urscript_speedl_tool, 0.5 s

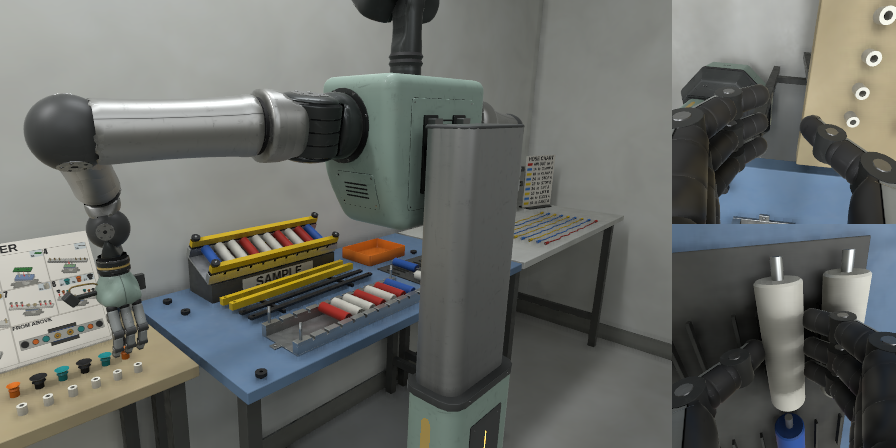R 366 548 1543, -15 98 -14, -74 -21 -64, 27, tips 0 -23 144, 23 22 146, 0 22 146, -23 22 146. L -423 449 845, 5 100 -4, -69 6 72, 24, tips 0 22 145, 23 -20 147, 0 -20 147, -23 -20 147. Base. Camera 579, 0 23 97, 100 0 0

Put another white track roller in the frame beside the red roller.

speedl(in_tool([0.001, 0.036, -0.072, 0.01, 0.00, 0.00]), a=5) # right
rq_move(230) # right
set_thumb([0.000, 0.000, 0.000]) # right
set_index([0.000, 0.000, 0.000]) # right
set_middle([0.000, 0.000, 0.000]) # right
set_ring([0.000, 0.000, 0.000]) # right
speedl(in_tool([0.000, 0.000, 0.000, 0.00, 0.00, 0.00]), a=5) # left
rq_move(205) # left
set_thumb([0.000, 0.000, 0.000]) # left
set_index([0.000, 0.000, 0.000]) # left
set_middle([0.000, 0.000, 0.000]) # left
set_ring([0.000, 0.000, 0.000]) # left
set_base([0.000, 0.000, 0.000])
